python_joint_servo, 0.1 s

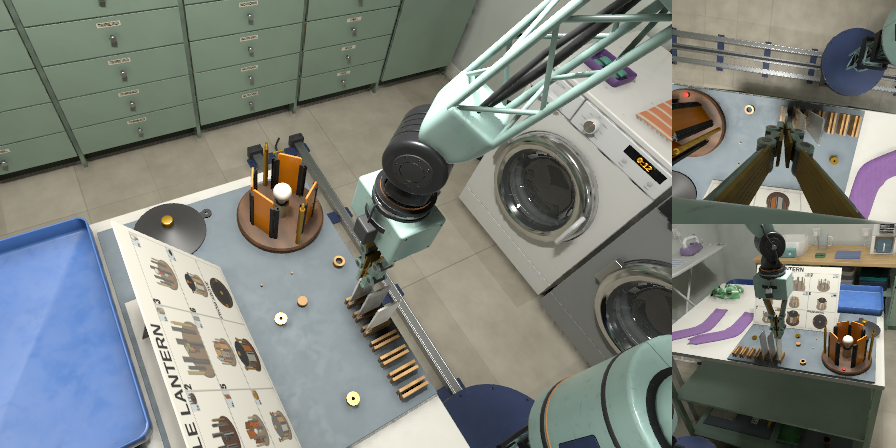R joints 55 31 126 0 23 -54, 376 -488 963, 0 0 -100, 0 100 0, 2. Torso joints 155. Camera 713 -229 1686, -38 -43 -82, -87 48 15
arm.servo_j([0.953, 0.540, 2.200, -0.007, 0.403, -0.944])
arm.gripper.move(0.002)
torso.move(0.155)

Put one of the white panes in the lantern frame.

arm.servo_j([0.953, 0.495, 2.178, -0.002, 0.473, -0.948])
arm.gripper.move(0.000)
